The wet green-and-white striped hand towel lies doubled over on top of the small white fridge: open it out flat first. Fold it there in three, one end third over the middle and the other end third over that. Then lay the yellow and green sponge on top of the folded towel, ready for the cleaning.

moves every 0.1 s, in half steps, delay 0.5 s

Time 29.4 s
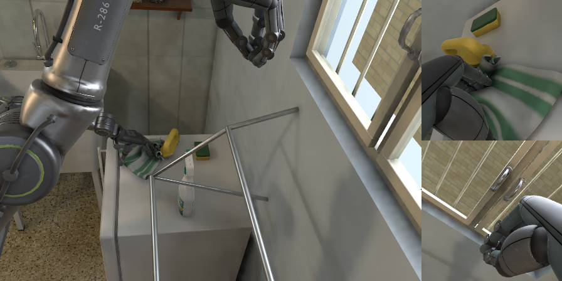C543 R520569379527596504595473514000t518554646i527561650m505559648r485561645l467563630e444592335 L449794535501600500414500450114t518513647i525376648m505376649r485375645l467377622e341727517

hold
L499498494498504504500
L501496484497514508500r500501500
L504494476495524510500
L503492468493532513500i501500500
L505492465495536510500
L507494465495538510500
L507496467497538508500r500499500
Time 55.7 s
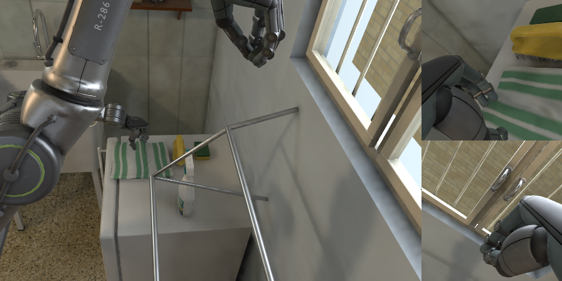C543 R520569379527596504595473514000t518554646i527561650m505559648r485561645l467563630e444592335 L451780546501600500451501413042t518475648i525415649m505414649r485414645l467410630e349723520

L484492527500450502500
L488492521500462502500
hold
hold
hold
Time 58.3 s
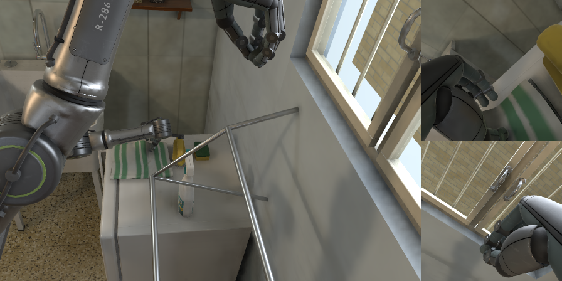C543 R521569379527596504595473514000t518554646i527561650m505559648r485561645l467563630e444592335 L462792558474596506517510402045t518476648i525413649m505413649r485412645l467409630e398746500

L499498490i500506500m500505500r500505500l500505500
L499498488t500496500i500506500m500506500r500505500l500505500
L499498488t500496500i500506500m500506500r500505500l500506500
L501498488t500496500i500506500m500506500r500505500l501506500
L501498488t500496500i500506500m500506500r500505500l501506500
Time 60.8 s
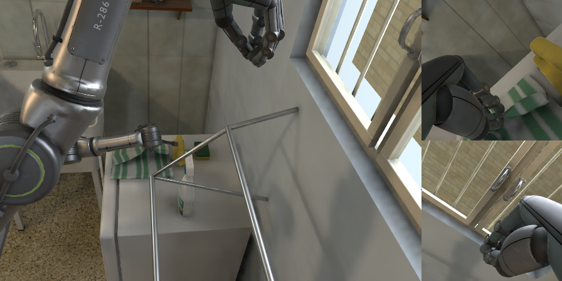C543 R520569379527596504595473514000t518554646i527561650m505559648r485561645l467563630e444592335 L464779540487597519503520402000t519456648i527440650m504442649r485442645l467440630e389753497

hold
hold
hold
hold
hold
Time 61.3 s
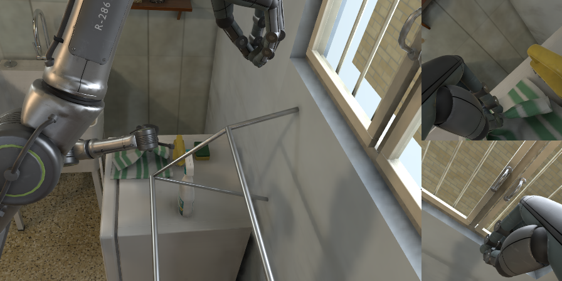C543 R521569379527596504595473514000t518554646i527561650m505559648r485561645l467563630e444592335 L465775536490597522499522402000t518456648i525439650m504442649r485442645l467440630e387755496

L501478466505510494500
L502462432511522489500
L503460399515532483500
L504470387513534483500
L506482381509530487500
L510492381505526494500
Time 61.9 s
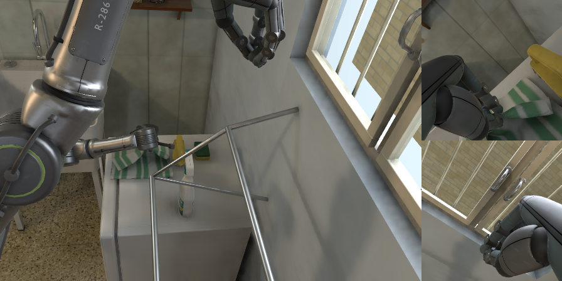C543 R521569379527596504595473514000t518554646i527561650m505559648r485561645l467563630e444592335 L465775535490597522499522402000t518456648i525439650m504442649r485442645l467440630e387755497

L510500381502522498500
L512510383500522498500
L510520385500520500500
L511532389498520500500
L509542393498518500500
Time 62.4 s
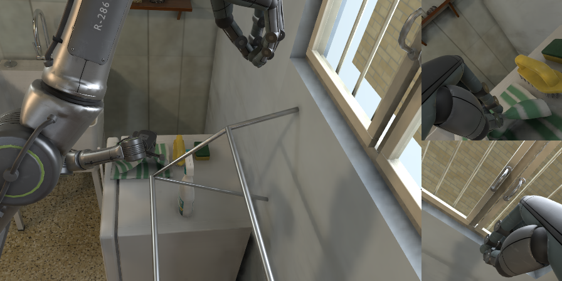C543 R520569379527596504595473514000t518554646i527561650m505559648r485561645l467563630e444592335 L466770519504595530484530406000t518456648i525439650m504442649r485442645l467440630e383763488

L511550397496518500500
L509554399494518501500
L511556399492520503500
L509558399492520503500
L510556403492518503500
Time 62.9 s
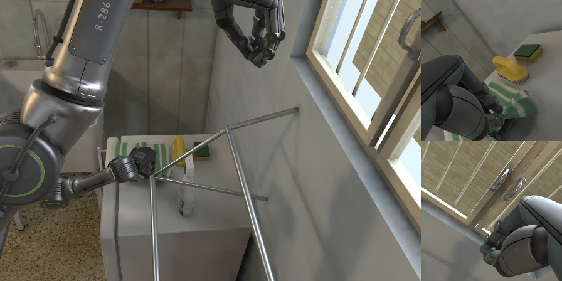C543 R521569379527596504595473514000t518554646i527561650m505559648r485561645l467563630e444592336 L469772496509595530471531410000t519455648i525439650m504442649r485442645l467440630e385777463

L507548415494514503500
L504538433496512500500
L503524460
L500512480
hold
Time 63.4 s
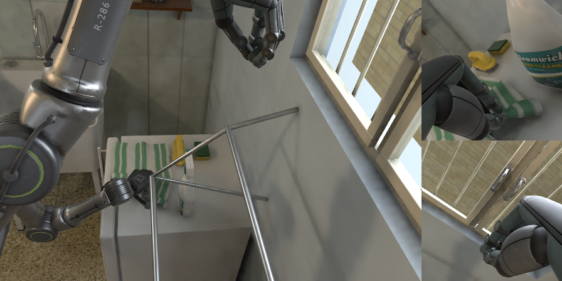C543 R520569379527596504595473514000t518554646i527561650m505559648r485561645l467563630e444592336 L472783476511596525459527413000t519455648i525439650m504443649r485442645l467440630e382785436

hold
hold
hold
L508498495496500502500
L518500494494500504500
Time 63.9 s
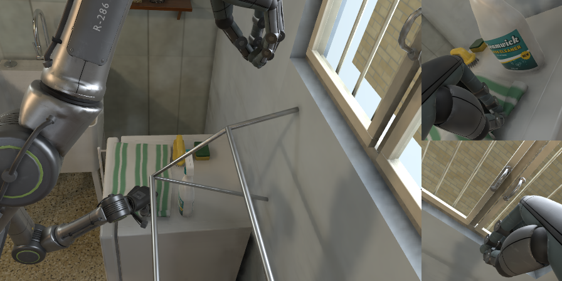C543 R520569379527596504595473514000t518554646i527561650m505559648r485561645l467563630e444592336 L473791463512597521452525416000t519455648i525439650m504443648r485442645l467440630e378786419

L526500494492500505500
L526502496492500505500
L520500496
hold
hold
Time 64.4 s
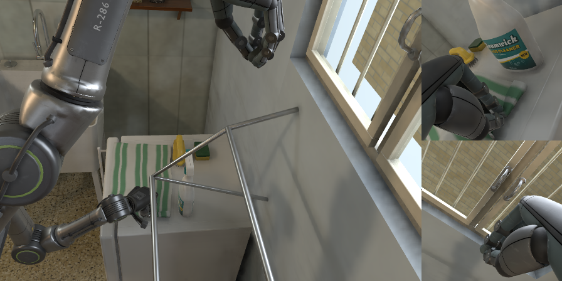C543 R520569379527596504595472514000t518554646i527561650m505559648r485561645l467563630e444592336 L473791463512597520452523416000t519455648i525439650m504443648r485442645l467440630e378786419

hold
hold
hold
hold
hold
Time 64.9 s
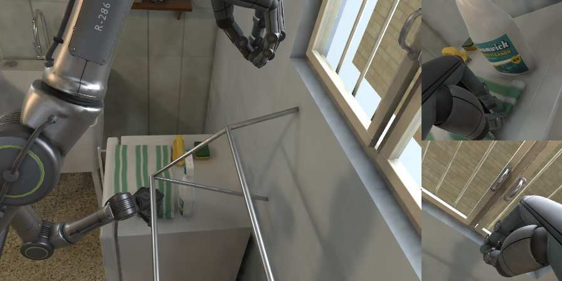C543 R521569379527596504595473514000t518554646i527561650m505559648r485561645l467563630e444592336 L478792462509598516451519415000t519456648i525439650m504443648r485442645l467440630e384785423

hold
L500498498
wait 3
Lt502469487
L498498496t501480492i499507497m501499499r500493501l499493501
Lt499502498i500491500m501489500r499480502l498484501
Lt499518500i500480500m501475502r499477501l500475500
L498498498t498522501i500478499m500479501r500479499l501481499
Lt499519501i500482499m500485500l501490499
Lt500507500i500492499m500492499r501494499l501494499
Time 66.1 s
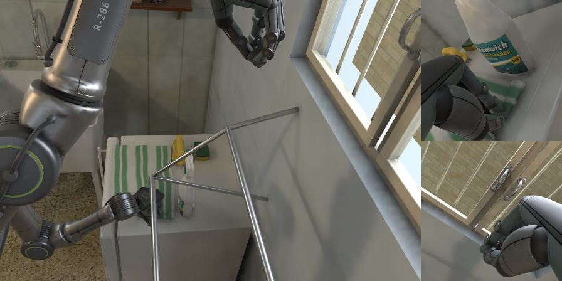C543 R520569379527596504595473514000t518554646i527561650m505559648r485561645l467563630e444592336 L478792462510598516451519415000t519456648i525439650m504443648r485442645l467440630e384785423

Lt500501500i500498500
Lt500499500
Li500501500
hold
hold
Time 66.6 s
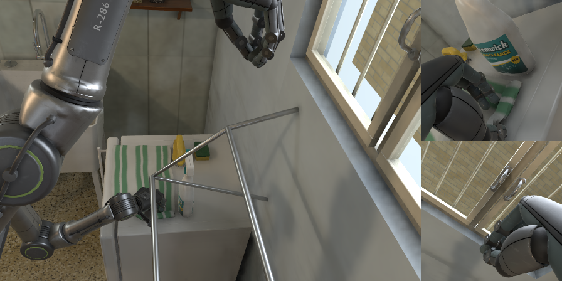C543 R520569379527596504595473514000t518554646i527561650m505559648r485561645l467563630e444592336 L478792462510598516451519415039t517474648i525416649m505419649r485416645l466415630e384785423

L500498496
L503498486498500502500
L508500471496500502500
L511500461494500504500
L512500455492500505500
L510496457492500505500
L507488459494502503500
L502468472498504500500
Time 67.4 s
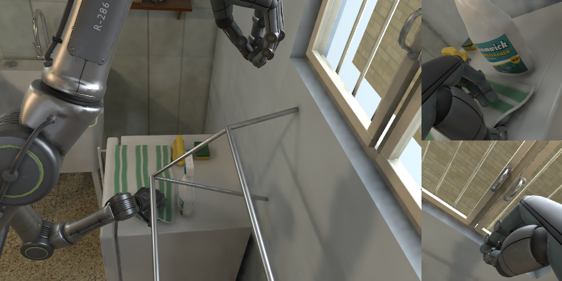C543 R520569379527596504595473514000t518554646i527561650m505559648r485561645l467563630e444592336 L478792462509598516451519415042t518475648i525414649m505414649r485414645l467411630e384785422

L492450483502506498500
L480442498502506498500
L465446511502508500500
L442460531498510502500
L422474551496512504500
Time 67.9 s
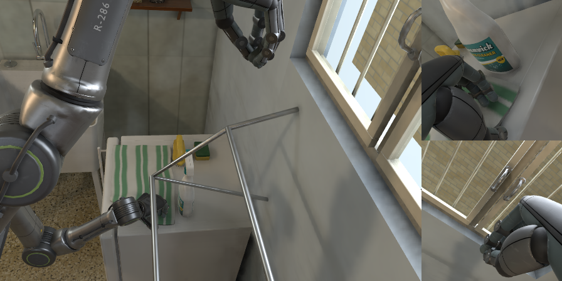C543 R521569379527596504595473514000t518554646i527561650m505559648r485561645l467563630e444592336 L480792454506599512451513414042t518475648i525414649m505414649r485414645l467411630e388784416

L409484564494514504500
L404488570492516505500
L404490570493516507500
L407490564493514507500
L433492544494510504500
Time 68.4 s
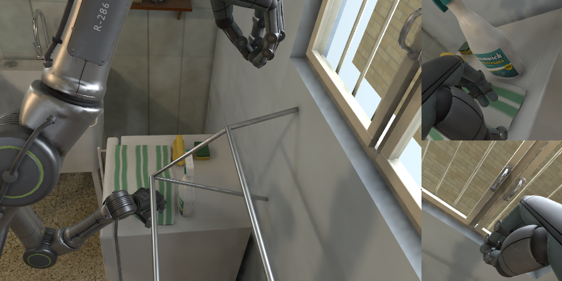C543 R520569379527596504595473514000t518554646i527561650m505559648r485561645l467563630e444592336 L476783454508599512447514417042t518475648i525415649m505414649r485414645l467411630e389784416

L462494523
hold
L496498498498500502500
hold
L498498498
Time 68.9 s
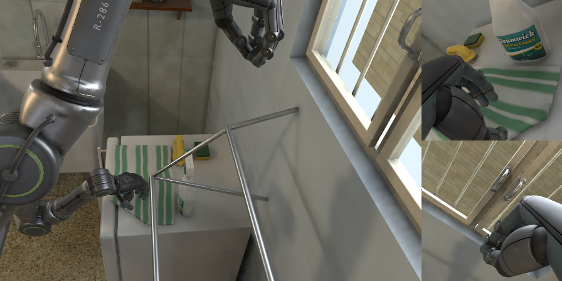C543 R520569379527596504595472514000t518554646i527561650m505559648r485561645l467563630e444592336 L458780467506600507438509422042t518475648i525415649m505414649r485414645l467411630e373784447

hold
L490512501500498500500
L480542502498492500500
L474562502498490502500
L476562500
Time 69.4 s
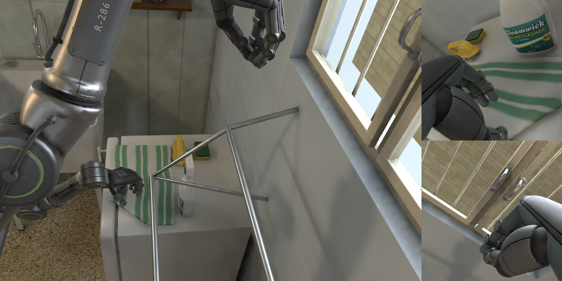C543 R521569379527596504595473514000t518554646i527561650m505559648r485561645l467563630e444592335 L453780470504600505436507423042t518475648i525415649m505414649r485414645l467411630e368782457

L484552499
L492542499500498500500
L496532500
hold
L498506498
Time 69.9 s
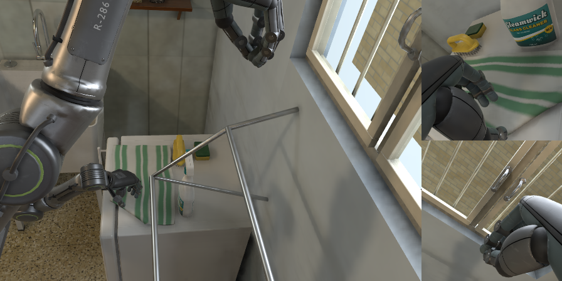C543 R520569379527596504595473514000t518554646i527561650m505559648r485561645l467563630e444592336 L451785471504600504438506421042t518475648i525415649m505414649r485414645l467411630e363782455

hold
hold
Lt500496500i500503500m500503500r500504500l500504500
Lt500494500i500504500m500504500r500506500l500506500
Li500504500
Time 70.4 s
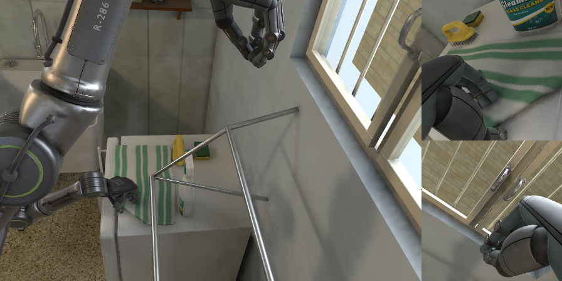C543 R520569379527596504595473514000t518554646i527561650m505559648r485561645l467563630e444592336 L449794471503600504440505420042t518475648i525415649m505414649r485414645l467411630e357784450

Lt500495500i500505500m500504500r500506500l500505500
Lt500496500m500504500r500506500l500505500
Lt500496500i500505500m500504500r500506500l500505500
Lt500495500i500505500m500504501r500506500l500505500
Li500505500m500504500r500506500l500505500
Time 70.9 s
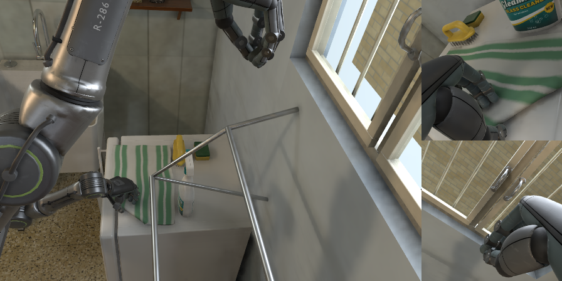C543 R520569379527596504595473514000t518554646i527561650m505559648r485561645l467563630e444592336 L449794471503600504440505420035t518470648i525417649m505417649r485418645l467416630e357784449

Lt500496500i500505500m500504500r500506500l501505500
Lt500495500i500505500m500505500r500506500l501505500
Lt500495500i500506500r500506500l500505500
Lt500495500i500506500m500505500r500506500l500505500
Lt500495500i500506500m500505500r500506499l500505500
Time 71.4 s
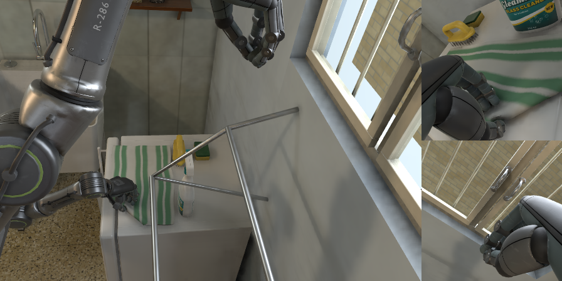C543 R520569379527596504595472514000t518554646i527561650m505559648r485561645l467563630e444592336 L449794471503600504440505420023t518464648i525423649m505422649r485427645l467423630e357784449

Lt500495500i500507500m500505500r500506499l500505500
Lt500494499i500507499m500505500r500506500l500505500
Lt500494499i500508499m500505500r500504500l500505500
Lt500493499m500505500l500505500
Lt500498499i499503499m500506500
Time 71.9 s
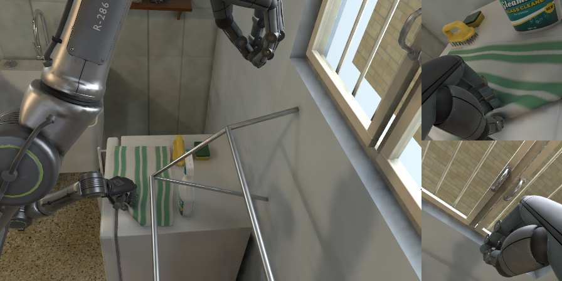C543 R520569379527596504595472514000t518554646i527561650m505559648r485561645l467563630e444592336 L449794471503600504440506420010t518458648i525430650m505429649r485436645l467431630e357784450

Lm500506500
Lm500507499
L502492504500500500500t501490497i500506498m500502498
L509470513504500498500t502479493i499512496m500504497
L516448525506500496500t503469488i499517493m501506495
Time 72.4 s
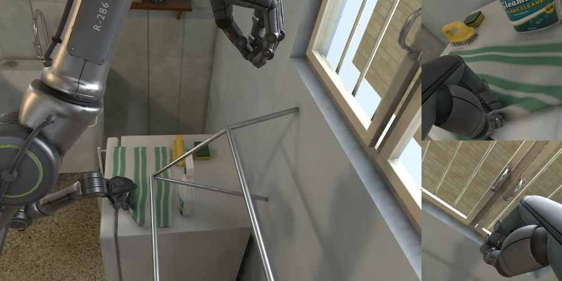C543 R520569379527596504595472514000t518554646i527561650m505559648r485561645l467563630e444592336 L449793471503600504440506420003t518456649i526435650m505434650r485442645l467439630e357784450

L523434532507500493500t504467486i498518492m501508495
L530432542m501508496
L534434551506500496500
L539440559
L541454561
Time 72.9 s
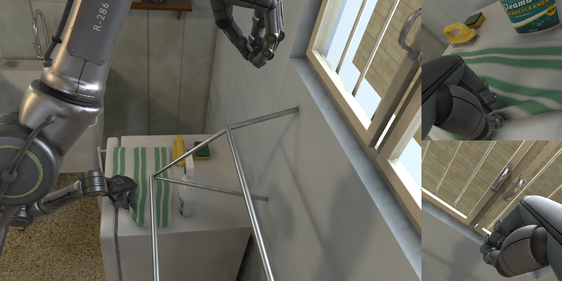C543 R520569379527596504595472514000t518554646i527561650m505559648r485561645l467563630e444592336 L450792472504600505440506420001t517456648i525436650m505437649r485442645l467440630e358783451

L541474561500500502500
L539498557496500504500
L537522553492500505500
L532542549491500507500
L530556548489500507500
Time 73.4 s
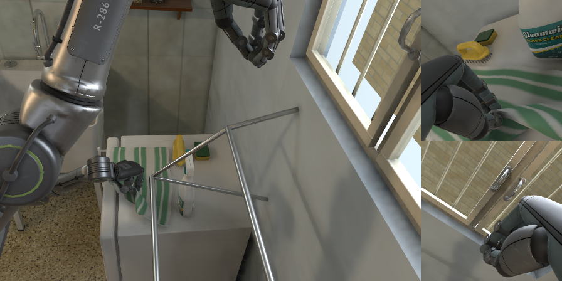C543 R520569379527596504595472514000t518554646i527561650m505559648r485561645l467563630e444592336 L457779482507599509440511421000t517454648i523436650m505436649r485442645l467440630e366777469

L528560546489500507500
L523552538490500505500
L514532523
hold
hold
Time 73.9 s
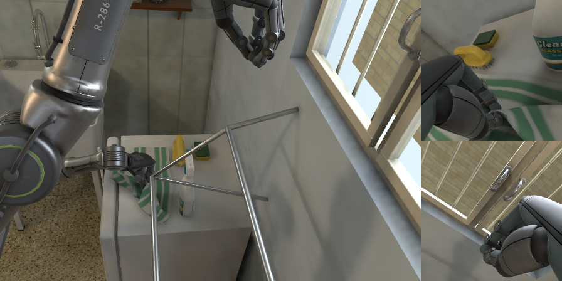C543 R520569379527596504595472514000t518554646i527561650m505559648r485561645l467563630e444592335 L465782493503600505440506420000t517454648i523436650m505436649r485442645l467440630e371768484

L498498498
hold
L498498496
L489498483
L479498470498500502500
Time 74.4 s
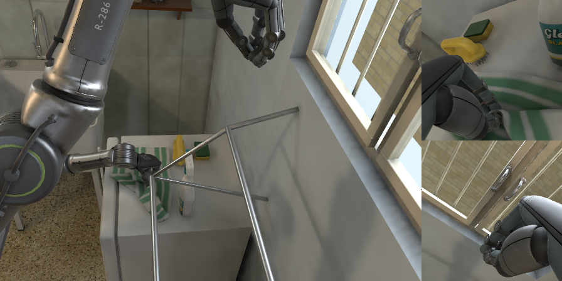C543 R521569379527596504595473514000t518554646i527561650m505559648r485561645l467563630e444592335 L469790499500600500440500420000t517454648i523436650m505436649r485442645l467440630e372765488

L472498458
L470498454496500502500
L468498453
L466498451496500502500
L466498451496500504500
L466498451
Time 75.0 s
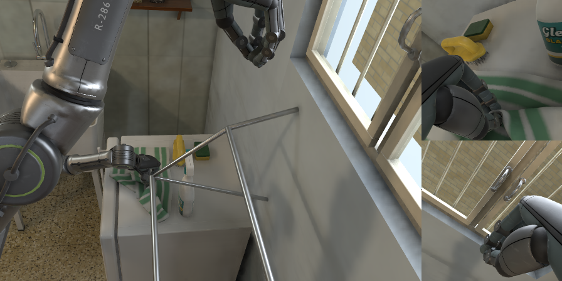C543 R521569379527596504595473514000t518554646i527561650m505559648r485561645l467563630e444592335 L468790498500600500440500420000t517454648i523436650m505436649r485442645l467440630e371766486

L468500453496500504500
L470500456
L477500468
hold
hold
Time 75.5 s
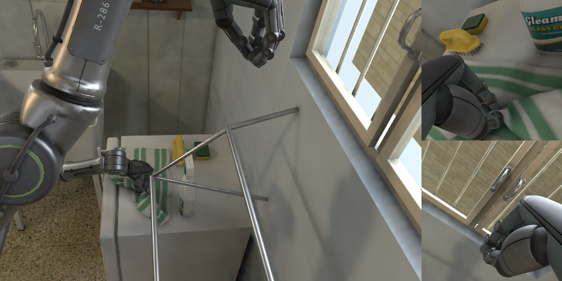C543 R520569379527596504595473514000t518554646i527561650m505559648r485561645l467563630e444592335 L461790488499600498440497420000t517454648i523436650m505436649r485442645l467440630e368770480

L498498496
hold
hold
Lt504473489i501516494m500506497r500498500l500498500
Lt503489495i501503497m499497498r500491500l498491501
